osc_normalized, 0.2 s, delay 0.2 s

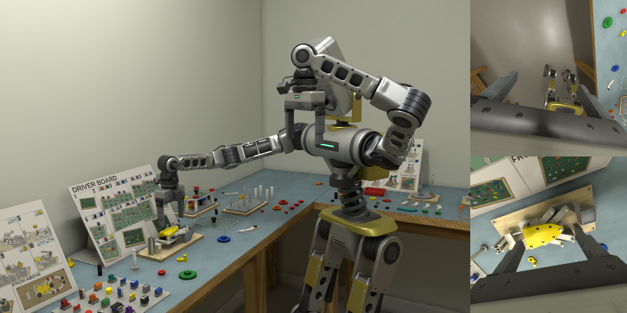R 570 -324 107, -1 0 -100, -91 -42 1, 93. L 402 236 462, 0 0 -100, 0 -100 0, 110. Base. Camera 1120 1125 629, -49 -85 -19, -87 50 -2

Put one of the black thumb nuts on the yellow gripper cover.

[-0.221, -0.207, 0.010, -0.004, -0.001, -0.219, 0.30, 0.000, 0.000, 0.000, 0.000, 0.000, 0.000, -1.00, 0.000, 0.000, 0.000]
